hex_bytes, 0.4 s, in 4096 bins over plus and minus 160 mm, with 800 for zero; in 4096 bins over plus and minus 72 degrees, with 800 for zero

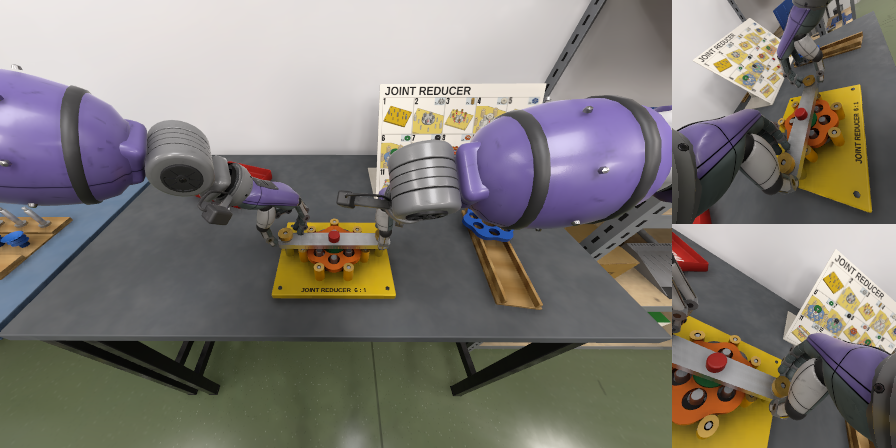R 94 333 306, -1 100 1, 18 0 98, 40, tips 15 19 124, 24 75 125, 7 74 125, -10 40 66. L -100 333 305, -1 100 0, -77 0 -63, 40, tips 15 -19 125, 24 -74 125, 6 -75 125, -10 -41 66. Base. Head 0 45. Camera 414, 0 71 71, 100 0 0

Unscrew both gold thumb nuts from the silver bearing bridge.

7FD8027FB8067FCB8A95B8008008008008008008008008008008008007FF7F68017FE7F8B85968800800800800800800800800800800800800800800800800800
